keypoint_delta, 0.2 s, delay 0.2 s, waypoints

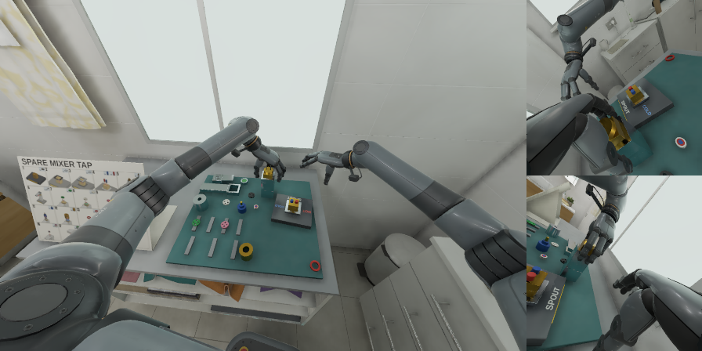R 214 485 542, -26 94 21, -73 -33 59, 96, tips 17 -13 122, 29 106 123, 6 107 125, -18 107 121. L 20 481 520, 0 100 0, -99 0 15, 72, tips 17 -3 124, 28 -90 124, 6 -91 125, -13 -40 67. Base. Head 15 43. Camera 598, 0 68 74, 100 0 0

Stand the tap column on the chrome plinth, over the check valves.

R499500499500500499502501501t500500500i500500500m500500500r500500500 L499500500506501499497500501t500497500i500503500m500502500r500500500 B500500500
